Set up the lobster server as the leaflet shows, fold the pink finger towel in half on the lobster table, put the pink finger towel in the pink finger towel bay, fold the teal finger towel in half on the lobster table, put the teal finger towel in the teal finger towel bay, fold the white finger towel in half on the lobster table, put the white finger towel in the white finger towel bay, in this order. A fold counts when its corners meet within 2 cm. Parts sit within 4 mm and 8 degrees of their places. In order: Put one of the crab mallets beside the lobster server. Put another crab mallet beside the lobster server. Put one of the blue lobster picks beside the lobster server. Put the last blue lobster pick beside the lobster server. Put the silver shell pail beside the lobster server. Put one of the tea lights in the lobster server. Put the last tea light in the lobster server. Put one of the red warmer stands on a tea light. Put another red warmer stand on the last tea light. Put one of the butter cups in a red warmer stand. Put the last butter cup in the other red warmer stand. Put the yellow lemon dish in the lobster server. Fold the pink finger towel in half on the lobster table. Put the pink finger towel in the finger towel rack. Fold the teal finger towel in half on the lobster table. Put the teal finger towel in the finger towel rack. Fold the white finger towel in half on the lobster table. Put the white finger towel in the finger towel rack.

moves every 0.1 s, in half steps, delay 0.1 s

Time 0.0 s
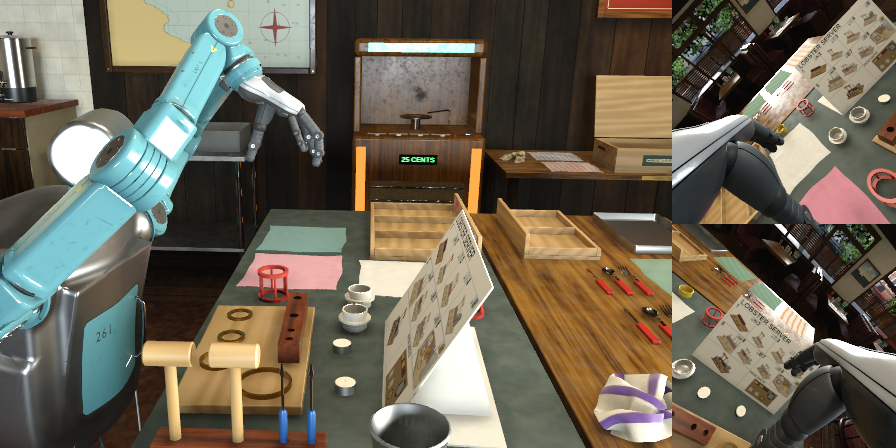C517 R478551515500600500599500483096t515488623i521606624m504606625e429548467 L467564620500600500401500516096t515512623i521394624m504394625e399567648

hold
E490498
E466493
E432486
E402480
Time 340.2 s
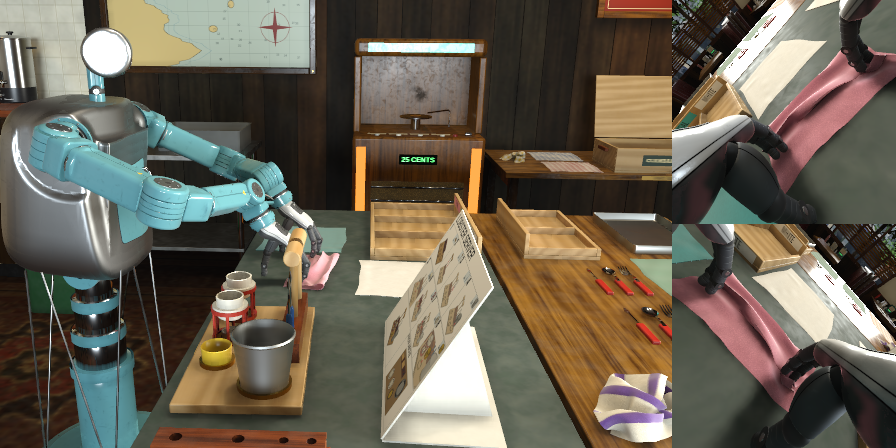C517 R467647621490599499599510495079t515500624i521595625m504594625e412584560 L474647666492600503402491518073t515497625i522409625m505409625e415597732

R501510498 L500512500
R500510500
L500510500501500504500
Rm501501500 Li499499500m500499501
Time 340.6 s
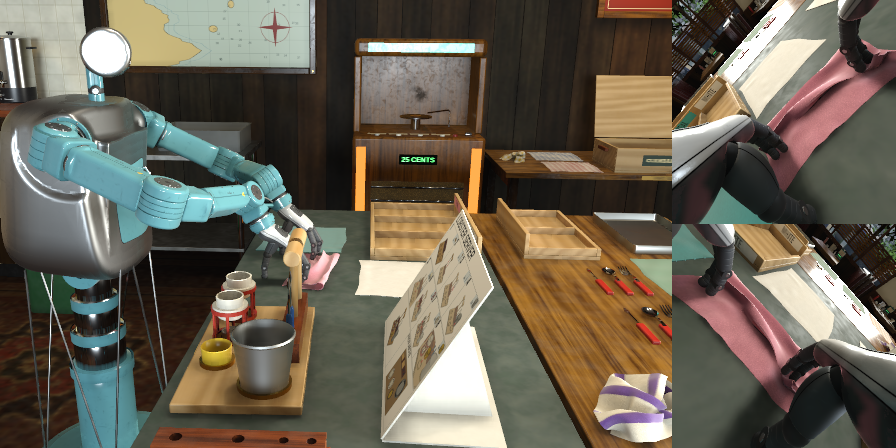C517 R467647622491600499599509495078t515500624i521594625m504593625e412584560 L474648666493600503402493518073t515497625i521410625m504410625e415598732

hold
Rt500503500i500496500m501498500
R501502498t500508500i500491500m500492500
R499494498t500512500i500487500m500488500 Li500499500
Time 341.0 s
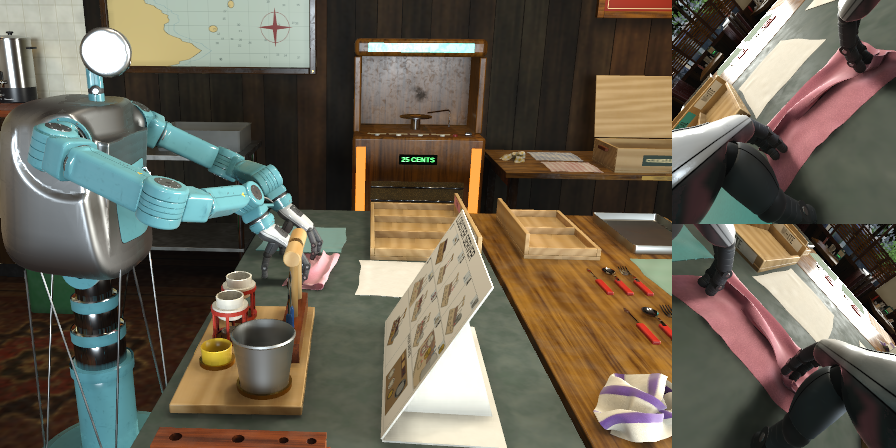C517 R467647622491600499599509495076t515501624i521593625m504593625e412584560 L474647666493600503402492518073t515497625i521410625m504410625e415598732

R498486499t500512500i500486500m500488500 Lm500498501
R497482501t500511500i500487500m500488500
R495488503t500510500i500495500m500490500
R492496504t500503500i500496500m500495500
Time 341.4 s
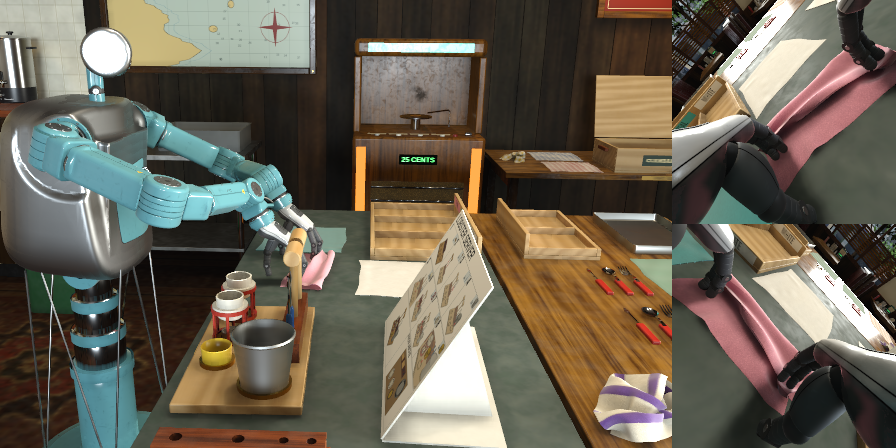C517 R466644622490599499599510495046t515516624i521576625m504577625e412583559 L474647666493600503402492518073t515497625i521410625m504410625e415598732

R495506503t500502500i500497500m500497500 Li501498500m501497501
R498512501t500499500i500500501m500500501
R500518500t500504500i500498500m500498500
R500520500t500501500m500499500
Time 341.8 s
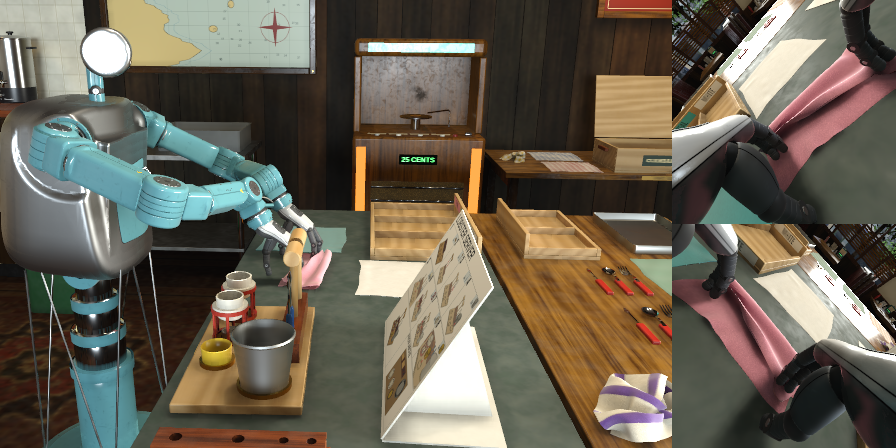C517 R465646622490599499599510495040t515518624i521574626m504573626e412584559 L474647666493600503402492518073t515497625i521409625m504410625e415598732

R502516501t500503499i500496499m500498499
R500512500t500501500i500499500m500499500 Li500498500m501496501
Rm500501500
R498510501m500501501
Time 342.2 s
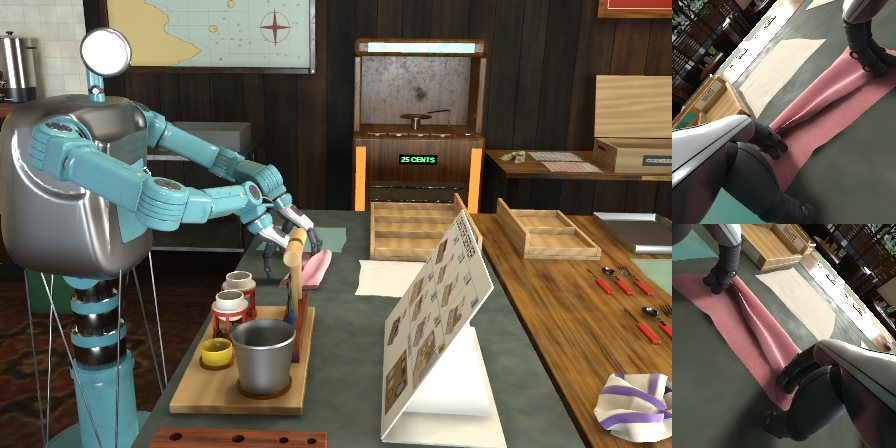C517 R466648622490600499599509495035t515521624i521572625m504571625e411585560 L474647666493600503402492518073t515497625i521409625m504410625e415598732

Ri500501501m500501501
hold
Rm500502501
R498510499 Li500499500m500496501
R498508499 L500508500
Li499500500
R500506500i501501500 L500506500
R498506499 L498506501
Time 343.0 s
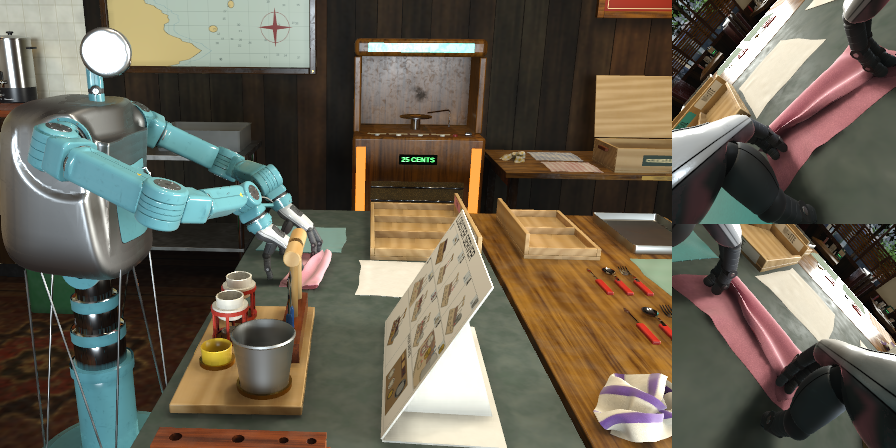C517 R465647622491600499599509495036t515521624i521572626m504572625e411585560 L474647666493600504402492518074t515497625i521408626m504409625e415598732

R494506500m501502501 L493506502
R487506502 L489506503i500501500
R482506503 L484506504
R478506504i500500499 L478504504m501500500
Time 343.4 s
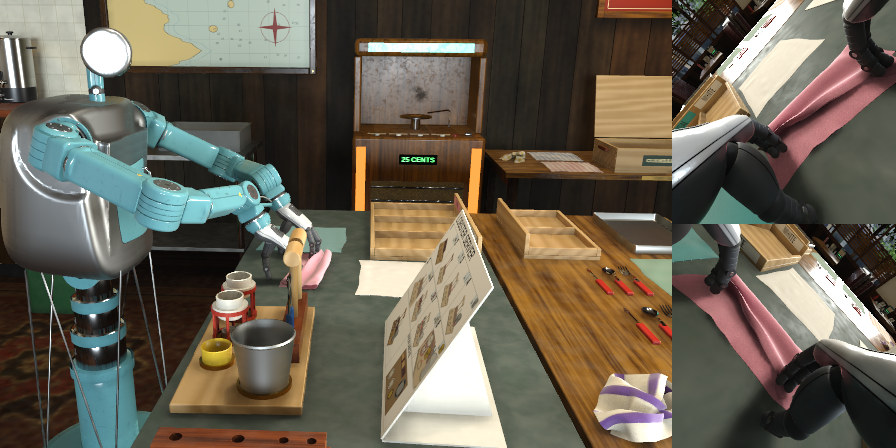C517 R464647622491600499599509495038t515521624i522574626m505575626e411585559 L472647667493600503402492518076t515497625i521409625m504404626e415598733

R474506502i500499499m500498500 L476506503m501503500
R472504504 L476506503m501505500
R474504504m499497499 L474504504m500506500
R474504502i500499500m499497499 L474504504m500507500
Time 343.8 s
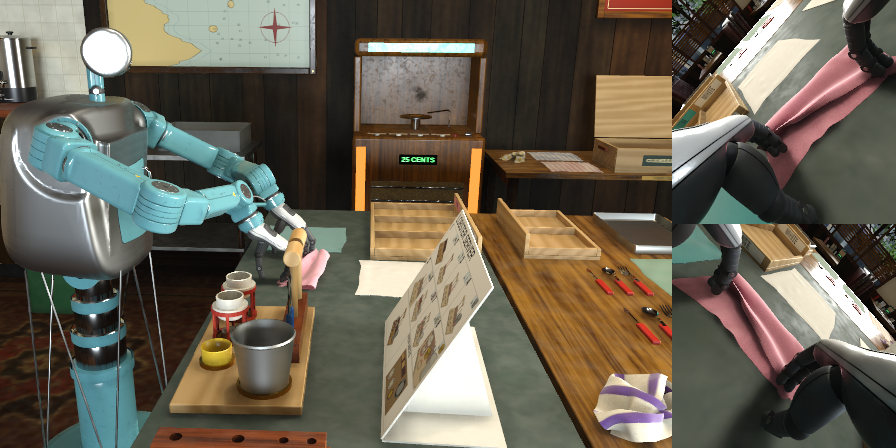C517 R459647623490600499599510495037t515521624i521573625m504574626e410585558 L467647667492600504402492518075t515497625i521409625m505405625e413599735

R474504502i500498500 L476502503i501500500m500506500
R479502502m500498500 L479502502
R483502501i500500501 L482502503m499504500
R487502502m501500500 L489504503
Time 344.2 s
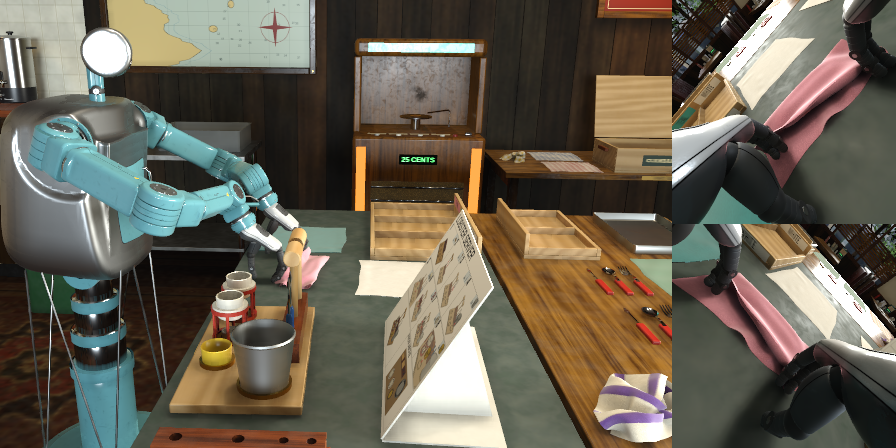C517 R454648623490599499599510495035t515521624i521572625m504571625e409586557 L463647668492600504402491518073t515497625i521409626m505410625e412600737

Rm500501500
Lm500502500
R500500500i500499499
hold
Rt500498500i499501500m500502500 L498502501t500499500i500502500m500504500
R500490500t500493500i500507500m500507500 L498494499t500493500i500508500m500508500
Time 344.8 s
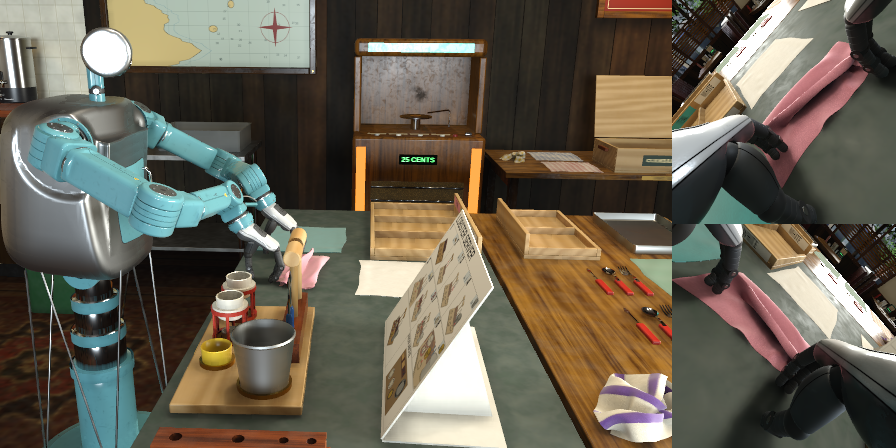C517 R453648624490599499599510495036t515521624i521572625m504573625e409587556 L462647668492600504402491518073t515497625i521409625m504410625e411600738

R500480500i500507500 L498484499500500500500t500489500i500511500m500511500
R502466501 L502468501t500499500i500501500m500500501
R504456499501500498500 L504460501t500494500i500503500m500502500
R512454495 L510458501501500498500t500498500i500503500m500503500
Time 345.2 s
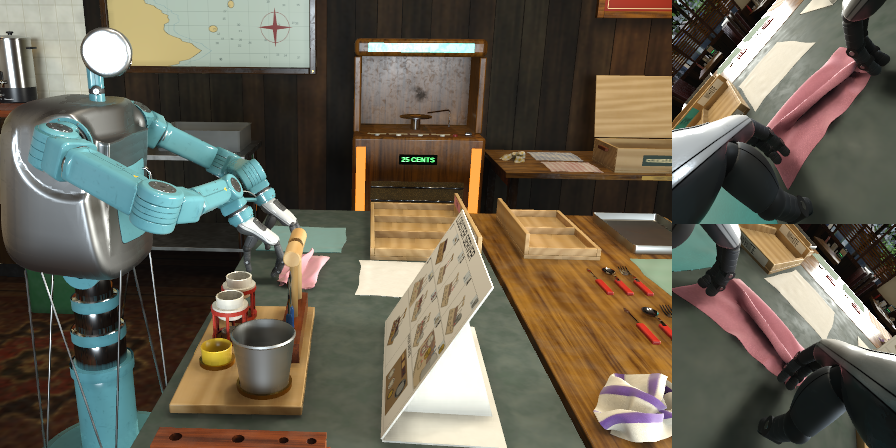C517 R454641624490600499599510495049t515514624i521579625m504579625e410584556 L462642668492600503402491518060t515491625i521416626m504416626e412598738

R521458494501500498500 L518460501
R532468491499500496500 L527466502499502498500i500501500m500501500
R540478487499500496500e504480499 L536474505499502496500t500492499i500504499m500502499
R544484486499500496500e504482499 L541482504499500496500t499500500i500501500m500501500
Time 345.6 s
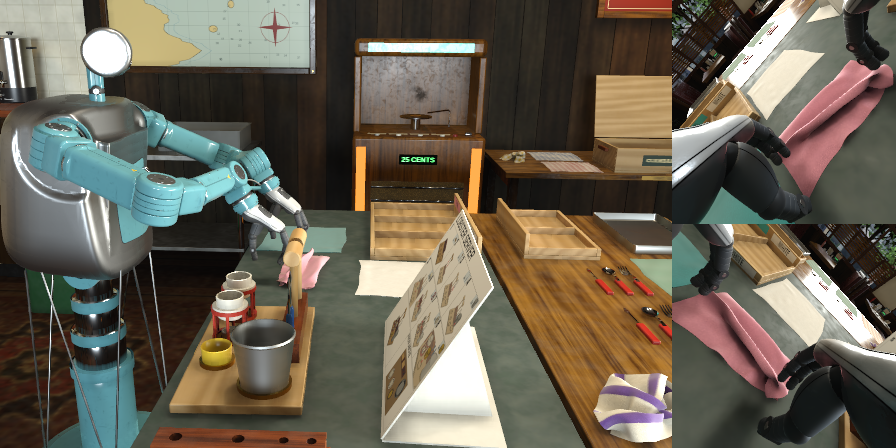C517 R460634622493600499600507495050t515514624i521579625m504579625e411580555 L468635669494600503402494519051t516486625i521421625m504420625e415594738

R546488485499500496500 L542486505499500496500t500495500i500504500m500503500
R546492485499500496500 L544490505499500496500t500502500i500499500m500499500
R546488485500500494500 L544490505500500494500m500499500
R544488486 L542490505500500494500
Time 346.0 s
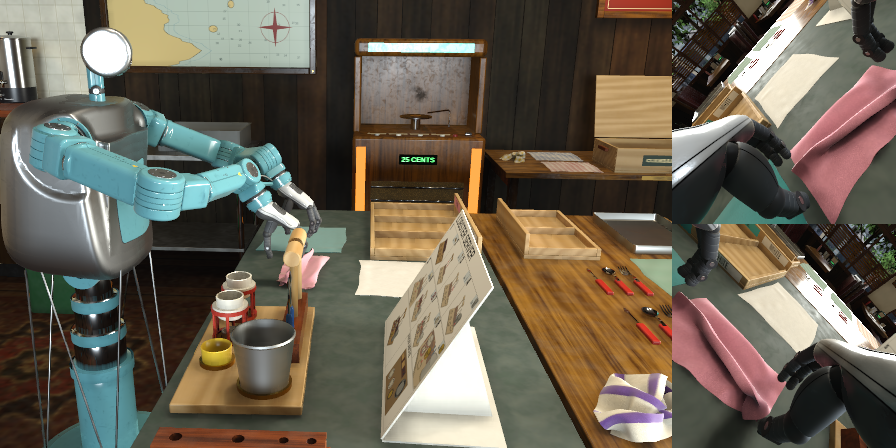C517 R470632618496600498600504495050t515514624i521579625m504579625e412578556 L477632670497600503402497519049t515485624i521422625m504421625e417592735

R544490486501500496500 L542490505497500495500
R540492487501500496500 L539492504497500495500
R533494489499500496500 L532492504
R523494493499500496500 L524494503e508488494
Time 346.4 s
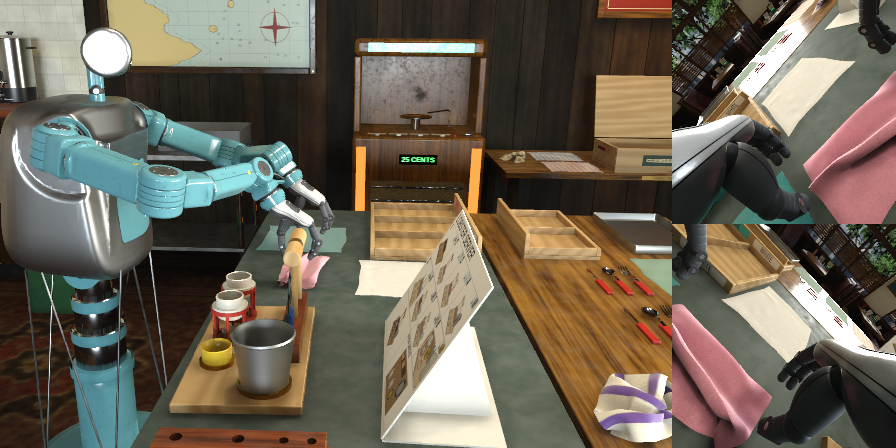C517 R478630616498600499600502495050t515514624i521579625m504579625e412577557 L486630670500600502402500519050t515486624i521421625m504421625e418591733

R518496495 L518496501501500498500
hold
R502500499
L500500500
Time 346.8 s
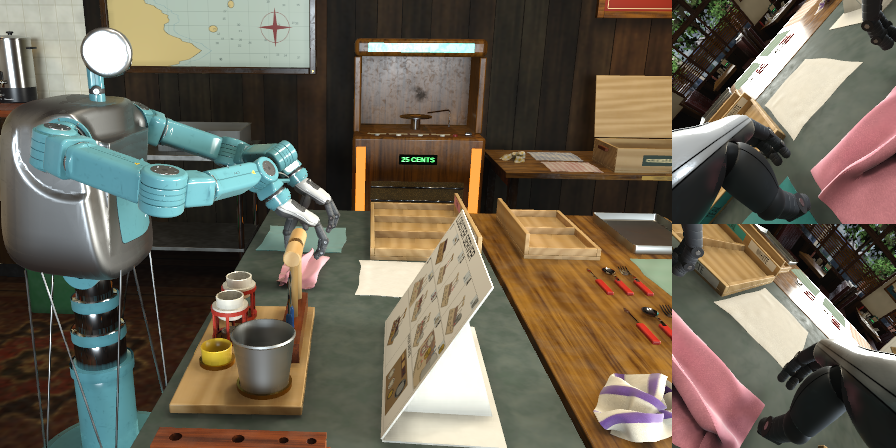C517 R481629615499600499600501495050t515514624i521579625m504579625e413577558 L488630671501600502402501519050t515486624i521421625m504421625e419589732

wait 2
R502506501 L501506496
R504514501 L502512492499500498500
R507524504501502498500e502506507 L504520487499498498500
R506528506 L505526485
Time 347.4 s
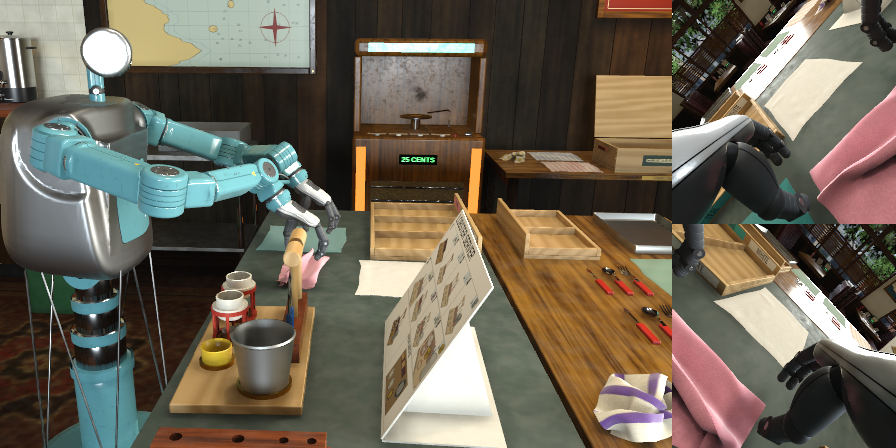C517 R481631615499600499600501495050t515514624i521579625m504579625e413578558 L488631669502600502402502519050t515486624i521421625m504421625e419591731

R506530506499502498500 L505528483501498498500
R507532504 L506528481
R505530504501500498500 L505530483
R503530503501500498500 L504530487499500498500
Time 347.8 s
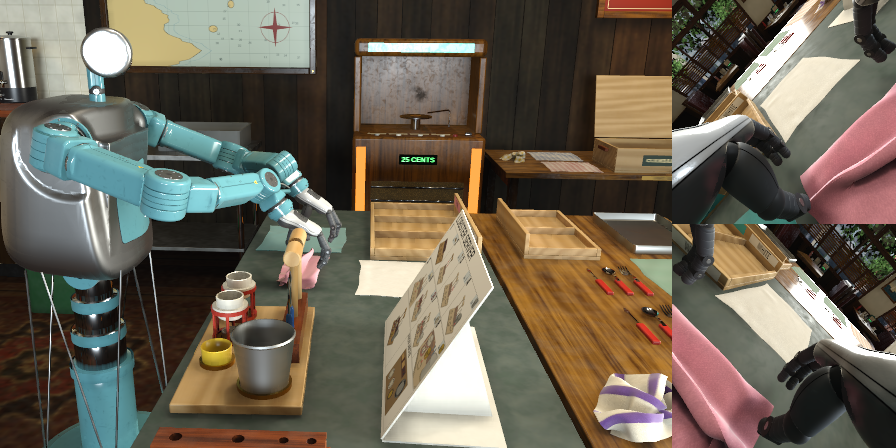C517 R483638616501600498600499493050t515514624i521579625m504579625e413581561 L490637666503600502402502518050t515486624i521421625m504421625e419593727

R501532502 L505532491
R499532502501502498500 L504532495
R498528501 L503530497
R498522501 L502524499
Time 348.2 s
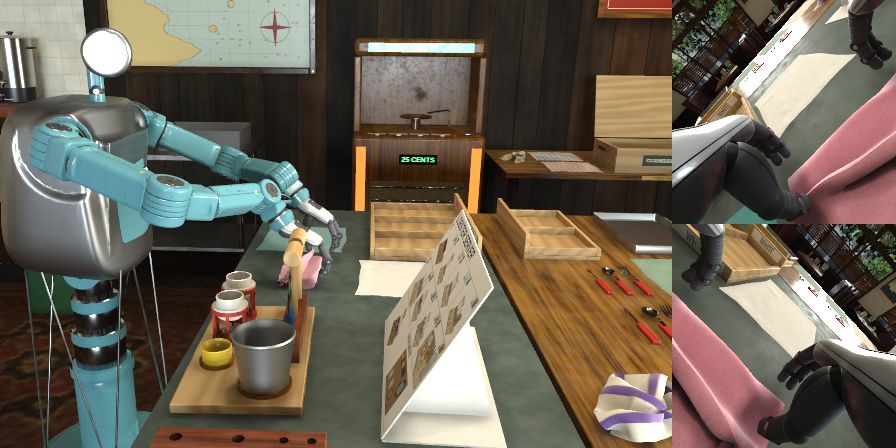C517 R483644617502600499600498493050t515514624i521579625m504579625e413584562 L491644664504600501402503518050t515486624i521421625m504421625e418596725

R498516501 L501518498
R500512500 L501512498
hold
R500502500 L502502501
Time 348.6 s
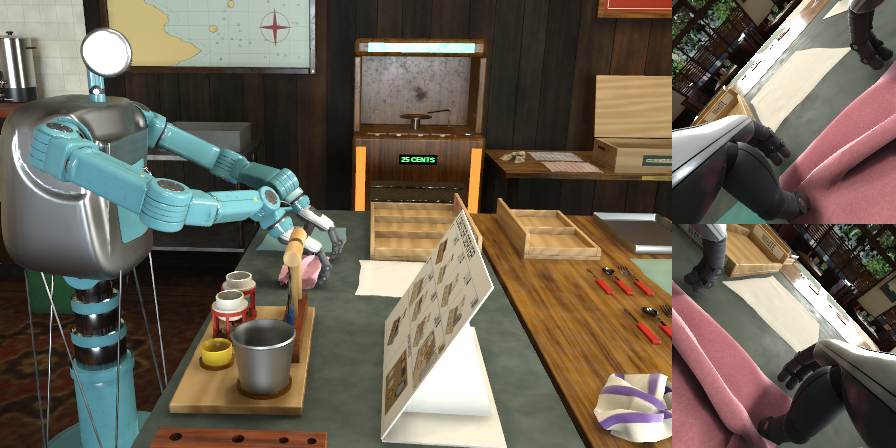C517 R483647617502600499600498493050t515514624i521579625m504579625e412586562 L491647664504600501402503517050t515486624i521421625m504421625e418597724

hold
L500500500
hold
R500502500 Lt500499500
L500502500
R500504500 L500504500
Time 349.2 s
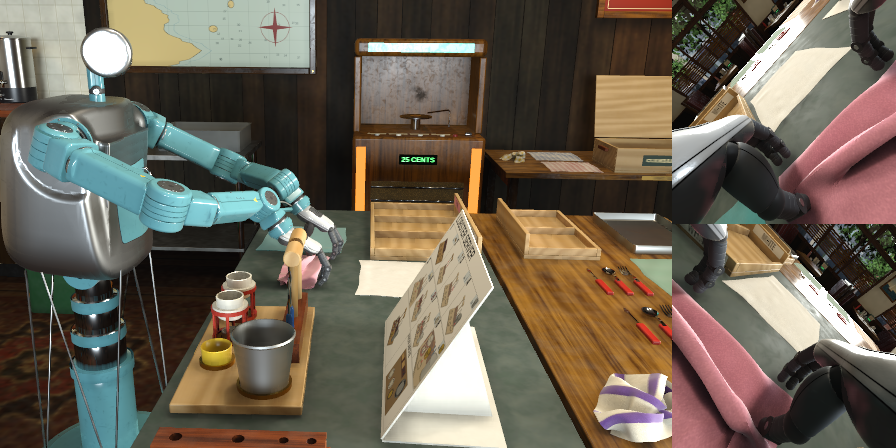C517 R483648617502600499600498493050t515514624i521579625m504579625e412586562 L491647664504600501402504518050t515486624i521421625m504421625e418597724

R500504500 L500504500
R500504500 L500506500
R500506500
Lt500499500
hold
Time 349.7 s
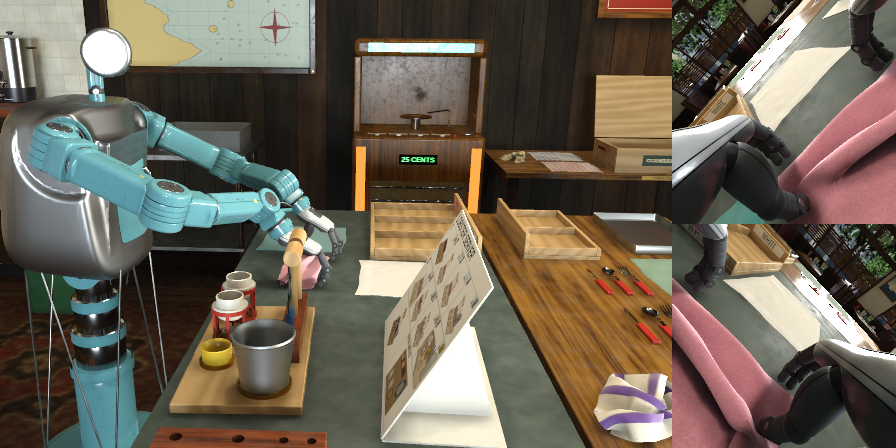C517 R483648617502600499600498493050t515514624i521579625m504579625e412586563 L491648664504600501402503518050t515486624i521421625m504421625e418597723

hold
L502498501t500494500i500505500m500505500
L499492502t500489500i500511500m500511500
L498488501t500497500i500502500m500501500
L494488500t501492499i500504499m500502499
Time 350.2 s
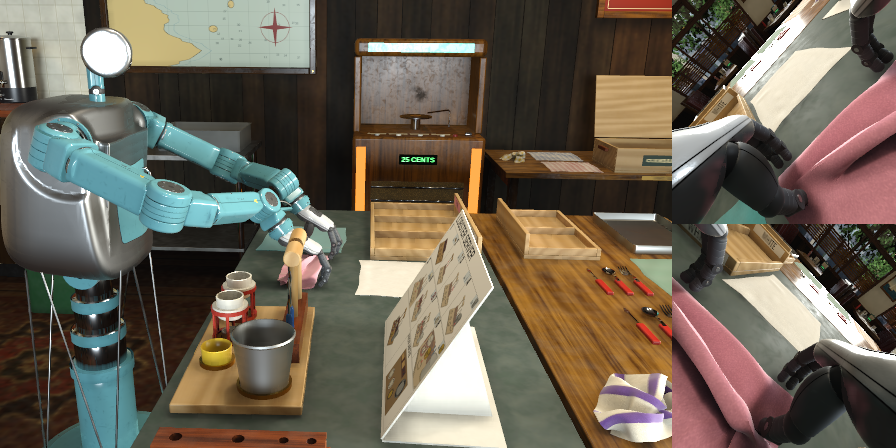C517 R483648617502600499600498493050t515514624i521579625m504579625e412586563 L491646664504600501402503518036t515479624i521428625m504428625e418597724

L487492500499500502500t500498500i500503500m500504500
L485498502501500504500t500497500m500505500
L489506503t500498501i500503501m500504501
L496510501t500496500i500501500m500501500
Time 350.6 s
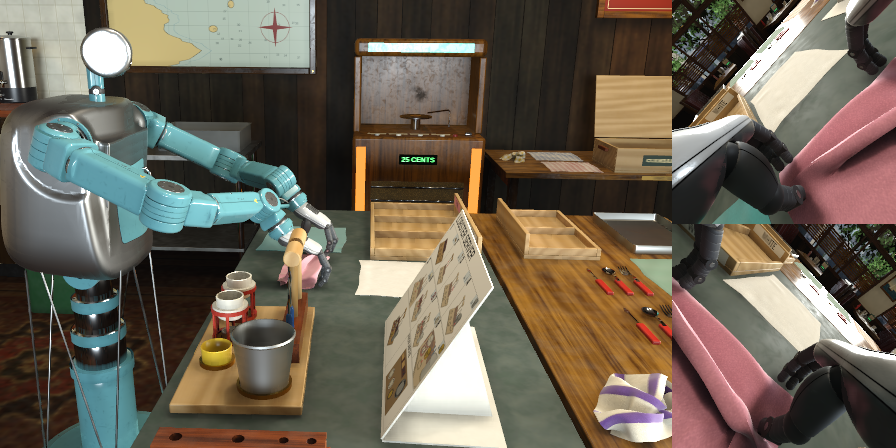C517 R483648617502600499600498493050t515514624i521579625m504579625e412586563 L488646664502600501402502518030t515476624i521431625m504431625e417597726

L500512500t501490498i499506499m500503499
L501512498t500499500i500501500m500501500
L501508498t500502500
Rt500501500
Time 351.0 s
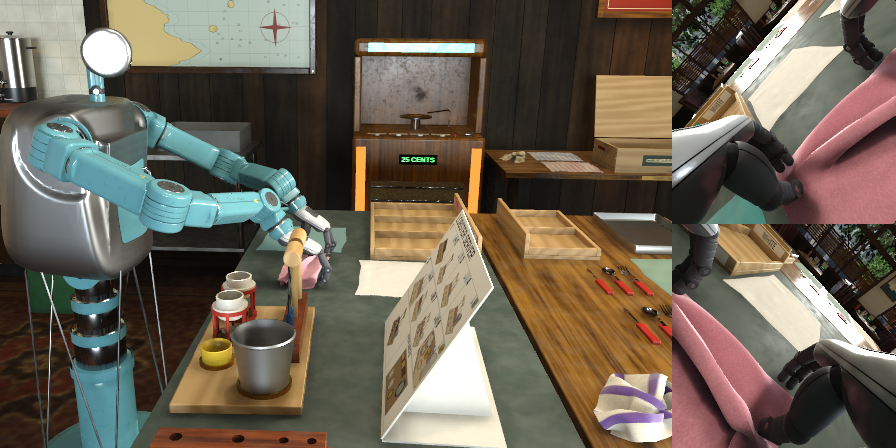C517 R483648617502600499600498493050t515514624i521579625m504579625e412586563 L488648664502600502402502518023t516471624i521433625m504432625e417598725

Lt500504501
hold
Lt500503501
hold
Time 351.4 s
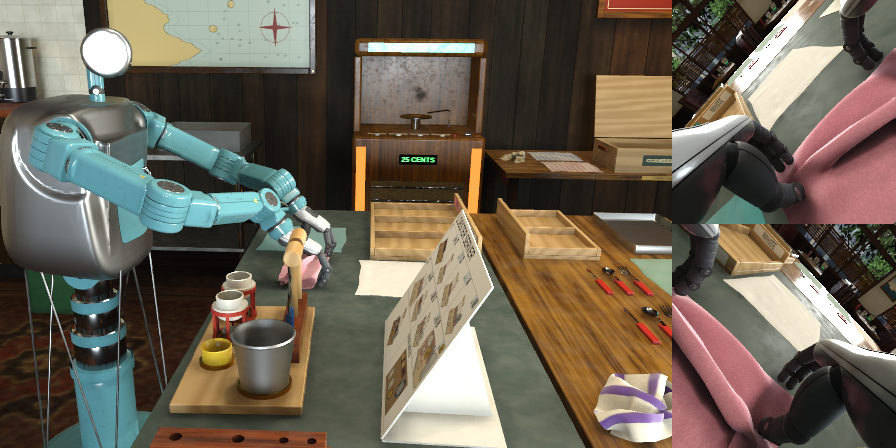C517 R483648617502600499600498493050t515514624i521579625m504579625e412586563 L488648664502600502402502518027t515474625i521433625m504432625e417598725

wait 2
R502504499 Lt499501500
R505506497 L499504502
R509506499
R513504498 L502504501
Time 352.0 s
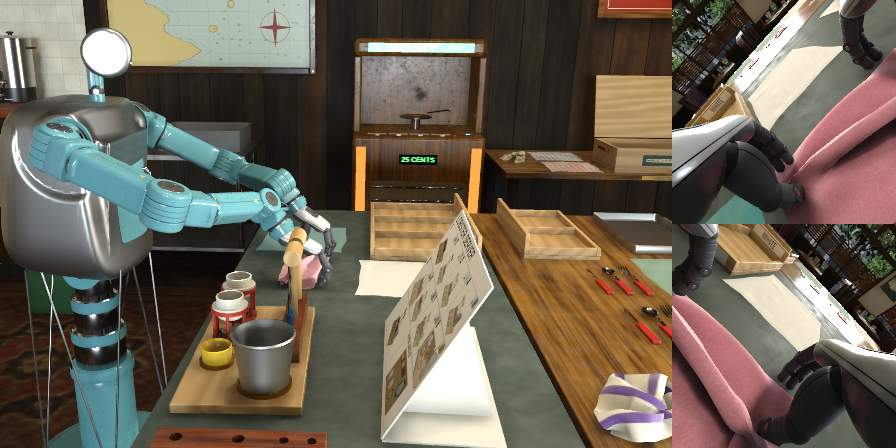C517 R483648617502600499600498493051t515512624i521579625m504579625e412586563 L488648664502600501402502518027t515474625i521433625m504432625e417598725

R516504496 L502506501
R518504497t500504500
R516504496t500505500
R516504496t500506500 Lt500501500
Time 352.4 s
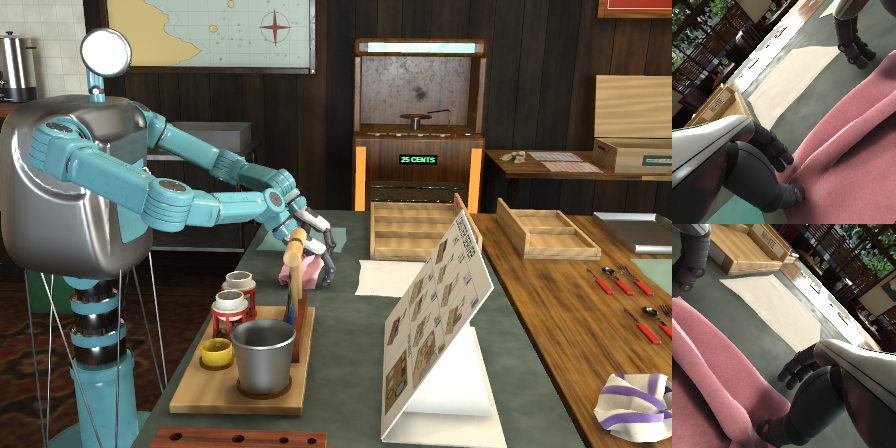C517 R486648617501600499600498493052t515512624i521579625m504579625e413586565 L488648664502600501402502518028t515475625i521433625m504432625e417598725

R513504498
Rt500506500
hold
Rt501505500
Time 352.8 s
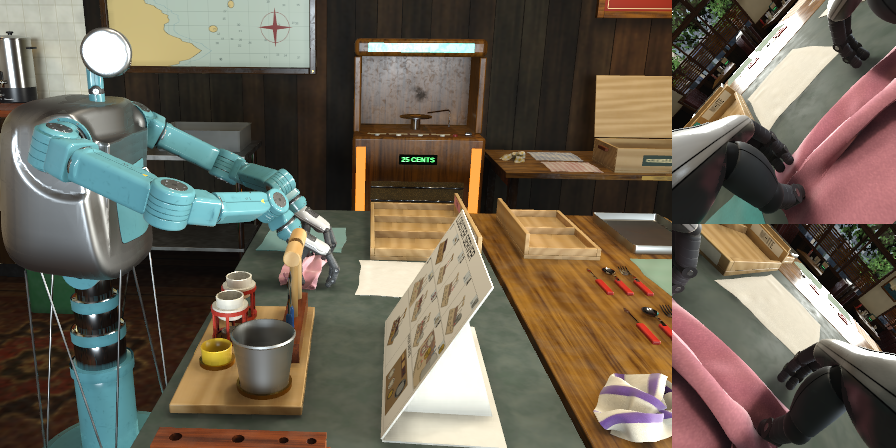C517 R488648616502600499600498493050t515514625i521579625m504579625e414586566 L488648664502600501402502518028t515475624i521433625m504432625e417598725

Rt501505500
hold
Lt500500499
Lt500500499
R502498499t501504499 Lt500500501
R502490499 Lt500500501
R503480499t501501499 Lt500498500i500503499m500502499
R498472499t500497500 Lt501492498i500506499m500504499
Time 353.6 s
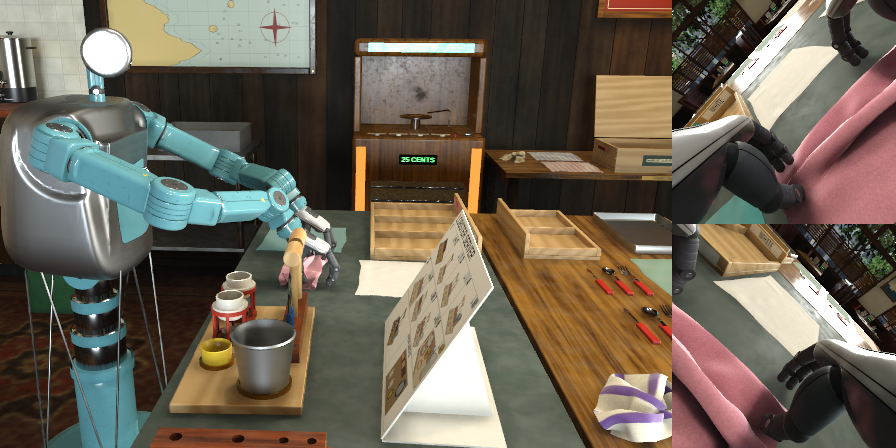C517 R488646616502600499600498493045t516519624i521579625m504579625e414585565 L488648664502600501402501518027t515475624i521433625m504433625e417598725

R494470500t500496501
R487476500 Lt500495499i500502500
R479484502499500502500 Lt500499500
R472494502 L502504501
